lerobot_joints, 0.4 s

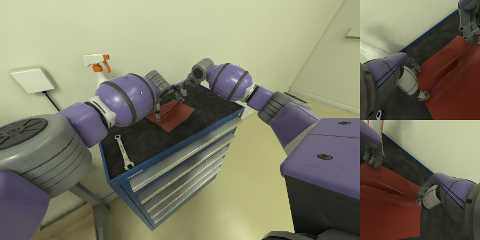R joints 81 61 -46 87 63 -64 16, 606 -371 31, 5 1 -100, 100 6 5, 0, tips 16 45 122, 22 56 125, 4 55 124, -12 52 122. L joints 111 -20 -91 45 52 -75 74, 596 -201 15, 0 0 -100, -100 -6 0, 63, tips 16 -6 124, 21 -83 125, 4 -84 125, -13 -84 122. Torso joints 439. Camera 152 -48 372, 63 -44 -65, -57 -82 0
{"right_j1.pos": 81.3, "right_j2.pos": 60.8, "right_j3.pos": -45.6, "right_j4.pos": 86.8, "right_j5.pos": 63.1, "right_j6.pos": -63.9, "right_j7.pos": 15.5, "right_grip.pos": 0, "right_thumb_x.pos": 15.9, "right_thumb_y.pos": 44.5, "right_thumb_z.pos": 121.6, "right_index_x.pos": 21.7, "right_index_y.pos": 56.4, "right_index_z.pos": 125.0, "right_middle_x.pos": 4.0, "right_middle_y.pos": 54.7, "right_middle_z.pos": 123.8, "right_ring_x.pos": -12.5, "right_ring_y.pos": 51.9, "right_ring_z.pos": 121.7, "left_j1.pos": 111.1, "left_j2.pos": -20.5, "left_j3.pos": -91.1, "left_j4.pos": 44.8, "left_j5.pos": 51.7, "left_j6.pos": -75.4, "left_j7.pos": 74.4, "left_grip.pos": 65, "left_thumb_x.pos": 15.7, "left_thumb_y.pos": -5.6, "left_thumb_z.pos": 124.2, "left_index_x.pos": 21.2, "left_index_y.pos": -83.1, "left_index_z.pos": 125.4, "left_middle_x.pos": 3.9, "left_middle_y.pos": -83.7, "left_middle_z.pos": 125.0, "left_ring_x.pos": -12.8, "left_ring_y.pos": -83.8, "left_ring_z.pos": 121.6, "t1.pos": 439.1}

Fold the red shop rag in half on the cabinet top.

{"right_j1.pos": 81.4, "right_j2.pos": 60.6, "right_j3.pos": -45.6, "right_j4.pos": 86.4, "right_j5.pos": 63.1, "right_j6.pos": -64.0, "right_j7.pos": 15.3, "right_grip.pos": 0, "right_thumb_x.pos": 16.9, "right_thumb_y.pos": 56.1, "right_thumb_z.pos": 116.6, "right_index_x.pos": 20.6, "right_index_y.pos": 45.9, "right_index_z.pos": 121.0, "right_middle_x.pos": 4.2, "right_middle_y.pos": 52.6, "right_middle_z.pos": 122.7, "right_ring_x.pos": -12.5, "right_ring_y.pos": 52.5, "right_ring_z.pos": 121.7, "left_j1.pos": 110.6, "left_j2.pos": -20.6, "left_j3.pos": -91.6, "left_j4.pos": 44.7, "left_j5.pos": 51.1, "left_j6.pos": -74.9, "left_j7.pos": 74.7, "left_grip.pos": 39, "left_thumb_x.pos": 15.5, "left_thumb_y.pos": -25.0, "left_thumb_z.pos": 123.1, "left_index_x.pos": 21.2, "left_index_y.pos": -73.3, "left_index_z.pos": 124.4, "left_middle_x.pos": 3.9, "left_middle_y.pos": -78.2, "left_middle_z.pos": 124.0, "left_ring_x.pos": -12.8, "left_ring_y.pos": -77.8, "left_ring_z.pos": 121.6, "t1.pos": 438.9}
